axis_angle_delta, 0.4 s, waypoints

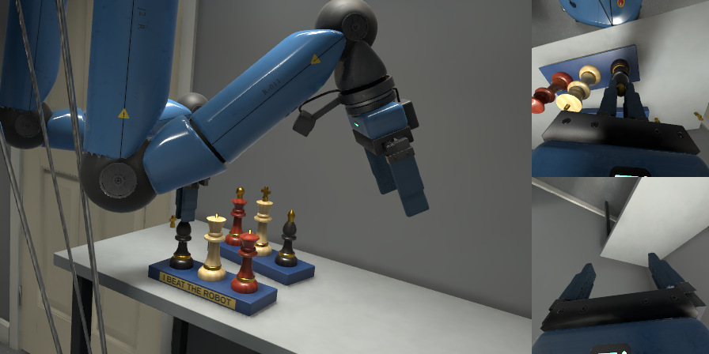R 376 -358 328, 41 -20 -89, 49 87 3, 94. L 349 186 147, 0 0 -100, 1 100 0, 17. Base. Camera -178 -814 467, 58 79 -19, 81 -57 10

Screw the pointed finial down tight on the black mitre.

right position: 0.0 0.0 0.0
left position: -0.1 0.1 0.0; rotation: 0.00 0.00 -1.00 47.9; gripper: 0.0
base: 0.0 0.0 0.0
